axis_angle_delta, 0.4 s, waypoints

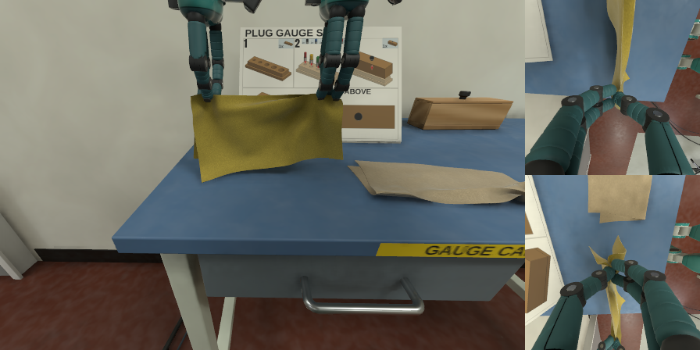R 540 -101 1007, 0 0 -100, -100 1 0, 0, tips 0 -5 146, 12 7 147, -12 5 146. L 552 87 1004, 1 4 -100, -100 0 -1, 0, tips 0 9 145, 12 -3 145, -12 -4 147. Base. Head 0 29. Camera 198 0 1042, 88 0 -48, 0 -100 0

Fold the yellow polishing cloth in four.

right position: 0.8 -0.1 0.0; rotation: 0.01 -1.00 0.00 5.0; thumb: 0.0 2.2 -1.3; index: 0.0 -1.6 -0.8; middle: 0.0 -1.5 -0.8
left position: 0.6 0.0 0.0; rotation: 0.00 -1.00 0.00 4.7; thumb: 0.0 -2.1 -1.1; index: 0.0 1.3 -0.7; middle: 0.0 1.7 -0.9
head: 0.1 0.0
